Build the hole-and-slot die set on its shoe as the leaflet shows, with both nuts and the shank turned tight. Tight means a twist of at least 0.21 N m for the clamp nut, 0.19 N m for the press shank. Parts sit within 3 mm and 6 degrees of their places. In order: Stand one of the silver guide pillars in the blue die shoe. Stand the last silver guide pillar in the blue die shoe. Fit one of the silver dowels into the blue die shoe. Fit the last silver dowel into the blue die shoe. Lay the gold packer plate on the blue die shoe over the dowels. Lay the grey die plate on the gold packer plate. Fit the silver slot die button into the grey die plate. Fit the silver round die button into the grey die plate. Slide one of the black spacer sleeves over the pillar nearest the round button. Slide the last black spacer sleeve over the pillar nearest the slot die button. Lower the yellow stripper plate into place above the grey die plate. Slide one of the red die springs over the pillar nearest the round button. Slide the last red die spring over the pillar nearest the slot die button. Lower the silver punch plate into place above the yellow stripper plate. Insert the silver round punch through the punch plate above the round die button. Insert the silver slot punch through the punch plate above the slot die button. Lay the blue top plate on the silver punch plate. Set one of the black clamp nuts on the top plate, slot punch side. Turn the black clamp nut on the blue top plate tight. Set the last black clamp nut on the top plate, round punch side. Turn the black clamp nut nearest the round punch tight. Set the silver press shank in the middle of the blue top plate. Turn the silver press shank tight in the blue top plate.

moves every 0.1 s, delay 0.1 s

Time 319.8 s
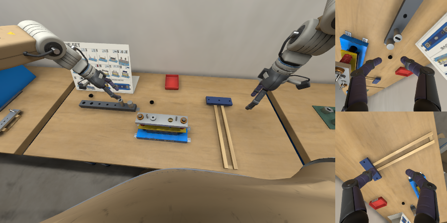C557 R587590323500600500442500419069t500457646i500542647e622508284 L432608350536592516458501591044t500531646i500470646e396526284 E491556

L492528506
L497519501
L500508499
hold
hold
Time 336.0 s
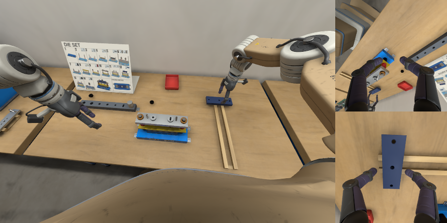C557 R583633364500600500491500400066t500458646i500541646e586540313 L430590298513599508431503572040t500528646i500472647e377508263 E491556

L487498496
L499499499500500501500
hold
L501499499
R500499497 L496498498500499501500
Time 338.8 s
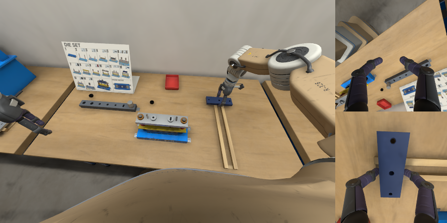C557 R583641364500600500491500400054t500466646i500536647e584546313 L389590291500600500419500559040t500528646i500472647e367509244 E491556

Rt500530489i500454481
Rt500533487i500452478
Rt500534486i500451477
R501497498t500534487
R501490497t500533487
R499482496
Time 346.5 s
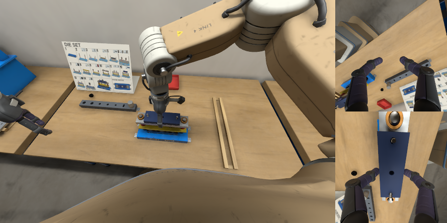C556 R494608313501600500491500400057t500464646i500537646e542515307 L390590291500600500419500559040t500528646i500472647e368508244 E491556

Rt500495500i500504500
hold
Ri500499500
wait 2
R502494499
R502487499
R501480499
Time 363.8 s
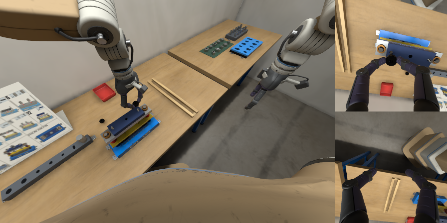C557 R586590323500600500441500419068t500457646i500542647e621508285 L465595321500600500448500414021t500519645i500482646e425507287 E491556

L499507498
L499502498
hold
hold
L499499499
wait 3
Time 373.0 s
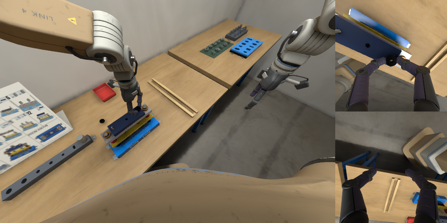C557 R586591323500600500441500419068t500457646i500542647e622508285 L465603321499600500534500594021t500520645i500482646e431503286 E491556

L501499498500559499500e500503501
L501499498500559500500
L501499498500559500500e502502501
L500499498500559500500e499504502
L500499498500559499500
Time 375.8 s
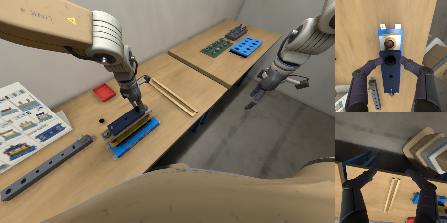C557 R586590323500600500441500419068t500457646i500542647e621508285 L466603321500600500578500438036t500527645i500474646e431503286 E491556

L499499499500445500500
L500498499500444500500
L499498498500444500500
L499499498500444500500
L499499498500443500500
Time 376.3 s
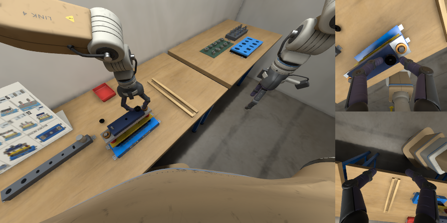C557 R586590323500600500441500419068t500457646i500542647e621508285 L466603320500600500595500532036t500527645i500474646e427508288 E491556

L499499499500444500500
L499499498500443501500
L499499498500444501500e503505502
L500499499500444500500
L500499499500444500500e502500500
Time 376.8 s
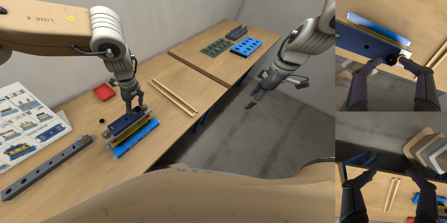C557 R586590323500600500441500419068t500457646i500542647e621508285 L466603321500600500524500597036t500527645i500474646e425514290 E491556

L499499498500444500500e502499500
L499498498500443500500e503499500
L499499498500444500500e502499500
L499499499500445500500
L499498499500443500500e502500500
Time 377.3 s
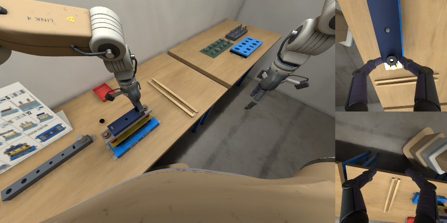C557 R586591323500600500441500419068t500457646i500542647e621509285 L466603321500600500431500572036t500527645i500474646e425514290 E491556

L499499498500444500500
L499498498500445500500e502500500
L499499498500443500500e502499500
L499498499500444500500e503499500
L499499499500445500500e502503501
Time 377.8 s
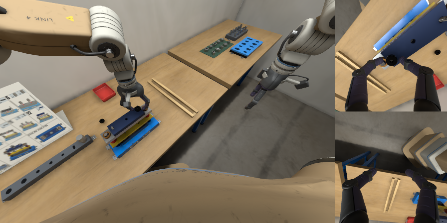C557 R586590323500600500441500419068t500457646i500542647e621508285 L466603321500600500402500480036t500527645i500474646e425514290 E491556

L499499499500444500500e501501500
L499499498500443500500e502499500
L499499498500443500500e501500500
L499499498500447500500
L499499498500465500500
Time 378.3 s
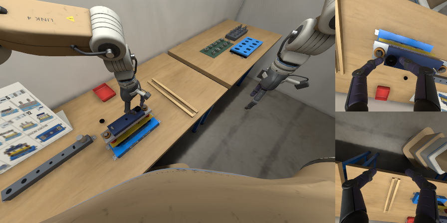C557 R586590323500600500441500419068t500457646i500542647e621508285 L466603321500600500464500407036t500527645i500474646e425513290 E491556

hold
hold
L499498499501500500500
hold
hold
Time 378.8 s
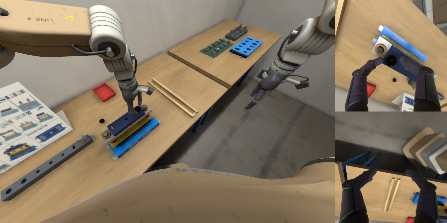C557 R586590323500600500441500419068t500457646i500542647e621508285 L466602321500600500484500401036t500527645i500474646e424515290 E491556

L499499498t500495500i500506500
L498499498t500499500i500502499
Lt500495499i500510498
Lt500496500i500504500
Lt500497501
Lt500497501i500497501
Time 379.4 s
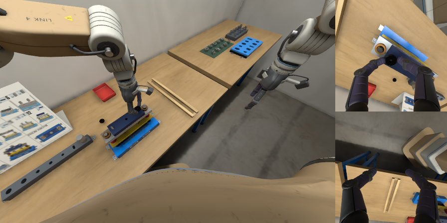C557 R586590323500600500441500419068t500457646i500542647e621508285 L465602321500600500484500401025t500521645i500480646e424515290 E491556

Lt500498499i500505498
Lt500492497i500515495
Lt500486494i500523491
Li500522491
Lt500485494i500522491
hold
L499499498500504500500
L499499498500523500500
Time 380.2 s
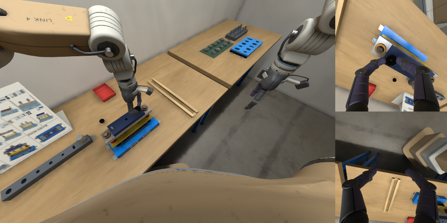C557 R586590323500600500441500419068t500457646i500542647e621508285 L465603321500600500484500401021t500519645i500481646e424515290 E491556

L499498498500543500500
L499498498500554500500e506489497
L499499498500556500500
L499499498500557500500
L499499499500557500500e508489496
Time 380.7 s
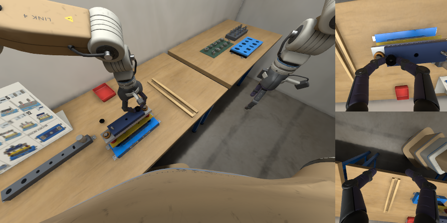C557 R586590323500600500441500419068t500457646i500542647e621508285 L465603320500600500418500443021t500519645i500481646e425511289 E491556

L499499499500557500500
L499498498500556500500
L499499498500556500500
L499499498500557500500e511490496
L499498498500558500500
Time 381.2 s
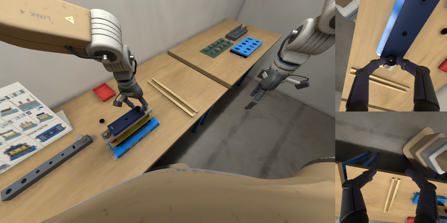C557 R586590323500600500441500419068t500457646i500542647e621508285 L465603320500600500408500540021t500519645i500482646e428506287 E491556

L499499498500556500500e505498499
L500499498500556500500e501503501
L499499498500557500500e501503501
L499499498500557500500e502502501
L500499498500557500500e502502501
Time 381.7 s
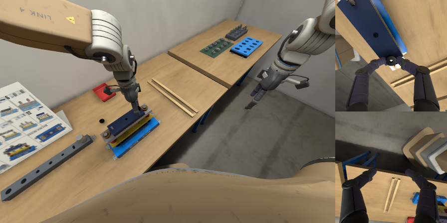C557 R586590323500600500441500419068t500457646i500542647e621508285 L465603320500600500485500599021t500519645i500482646e430503286 E491556

L500499498500557500500e501502501
L499499498500558500500e501502501
L499499498500557500500e501501501
L499499498500557500500e501502501
L499499498500557499500
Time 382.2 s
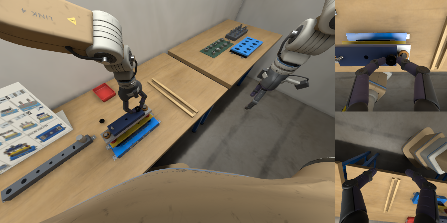C557 R586591323500600500441500419068t500457646i500542647e621508285 L465603321499600500583501556021t500519645i500482646e430503286 E491556

L499499498500556499500e501501500
L499499498500556500500e501502501
L499499498500557500500e502502501
L499499498500557500500e501502501
L499499498500557500500
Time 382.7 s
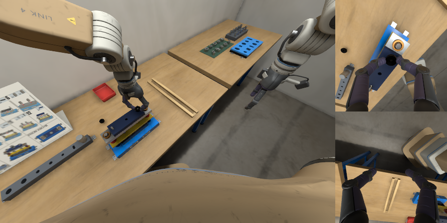C557 R586590323500600500441500419068t500457646i500542647e621508285 L465603321500600500595500469021t500519645i500482646e431503286 E491556

L499499498500556500500
L499499498500554500500
L499499498500534500500
hold
hold
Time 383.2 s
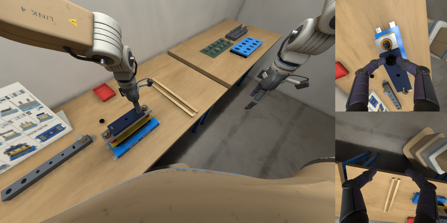C557 R586590323500600500441500419068t500457646i500542647e621508285 L465603321499600500543500410021t500519645i500481646e433500284 E491556

hold
Lt500493497i500512496
Lt500499500i500501500
Lt500502500i500498500
L499499498t500504500i500496500
Lt500504500
Li500498500
Lt500502500i500498500
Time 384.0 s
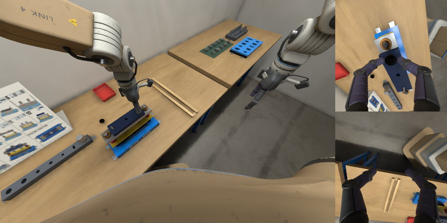C557 R586590323500600500441500419068t500457646i500542647e621508285 L465603320500600500544500410029t500523645i500477646e433500284 E491556

Lt500502500i500498500
L499498499500488499500i500498500
L499498499500467499500t500502501
L499499499500451500500
L499499498500444500500i500499500
L500499498500444500500
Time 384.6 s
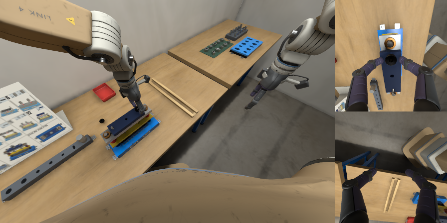C557 R586590323500600500441500419068t500457646i500542647e621508285 L465603321500600500575500434035t500527646i500475646e431502285 E491556

L500499498500444500500
L499499499500444501500
L499498499500444501500
L499499498500444500500
L499499498501444500500
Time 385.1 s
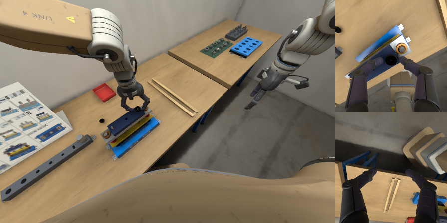C557 R586590323500600500441500419068t500457646i500542647e621508285 L465603321500600500596500529036t500527646i500474646e427508288 E491556

L499499498500443500500
L499499499500445500500
L499499499500444500500
L499499498500444500500e502503501
L499499498500444500500e504498500
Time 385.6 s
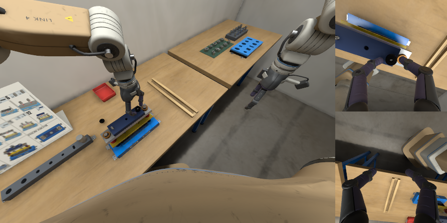C557 R586590323500600500441500419068t500457646i500542647e621508285 L465603321500600500527500596036t500527646i500474646e424514290 E491556

L500498498500444500500e504499500
L500499499500444500500e503500500
L499499499500444500500
L498498499500444500500e502502501
L499499498500444500500e502500500
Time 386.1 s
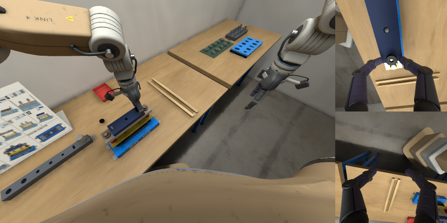C557 R586590323500600500441500419068t500457646i500542647e621508285 L466603321500600500433500574036t500527646i500474646e425514290 E491556

L499499498500443500500e503499500
L499499498500444500500e502500500
L499498499500444500500e501500500
L499499499500444500500e501500500
L499499498500443500500e502502501
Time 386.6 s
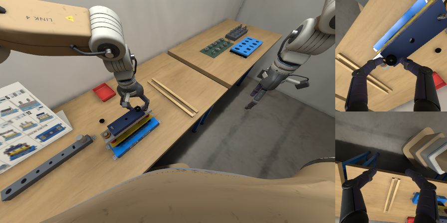C557 R586590323500600500441500419068t500457646i500542647e621508285 L465602321500600500403500474036t500527646i500474646e425513290 E491556

L499499498500443500500e501500500
L499498498501444500500
L499498499501443500500e499507502
L499499499500456499500
L499499499500477499500
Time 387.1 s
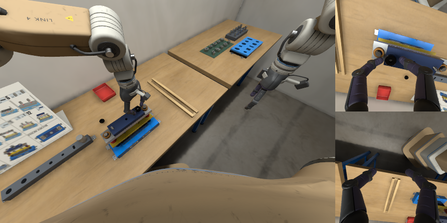C557 R586590323500600500441500419068t500457646i500542647e621508285 L465603321500600500461500408036t500527646i500474646e424515290 E491556

L499499498
hold
hold
Lt500495500i500510501
L500499498500500500500
Lt500495500i500505500
